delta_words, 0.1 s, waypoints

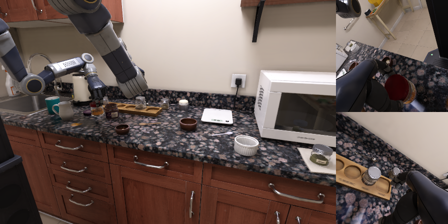R -186 216 1002, 1 100 -2, 53 1 85, 79, tips 15 -1 124, 23 94 126, 6 94 125, -10 40 66, -21 39 60. L -384 285 926, 1 100 0, -64 1 77, 57, tips 15 -9 125, 24 -82 125, 6 -81 125, -10 -42 56, -22 -42 51. Base. Camera 409, 0 35 94, 100 1 0

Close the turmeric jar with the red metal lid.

R down 1 tipaway 0 open 1t500499500i500500500m500500500r500500500l500500500 L near 1 tipaway 0 close 14t502463492i498520497m500517496r501501501l500500500 B500488500
